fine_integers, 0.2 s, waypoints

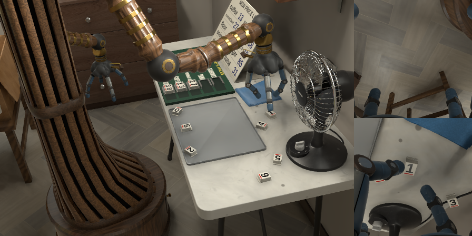R 638 -409 832, 3 -12 -99, 86 -50 9, 44, tips 0 -32 179, 146 0 158, 0 32 179, -146 0 157. L 198 418 567, 0 0 -100, 0 -100 0, 195, tips 0 110 179, 110 0 179, 0 -110 179, -110 0 179. Base. Camera -242 -1572 1774, 31 75 -58, 90 -44 -8
63829,-40908,83212,26220,14996,-436,4421,0,-3192,17904,14560,11,15763,41,3189,17878,-14577,-35,15719,19828,41848,56734,-31399,2,39,19540,0,10977,17882,10981,0,17880,0,-10985,17878,-10982,2,17880,0,0,0

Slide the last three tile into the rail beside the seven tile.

67885,-43999,82212,26352,14283,-97,4333,0,-3169,17869,14610,12,15702,40,3201,17875,-14601,-37,15698,19799,41877,56717,-31406,1,17,19540,0,10979,17881,10985,0,17878,0,-10985,17878,-10984,2,17878,9,13,8
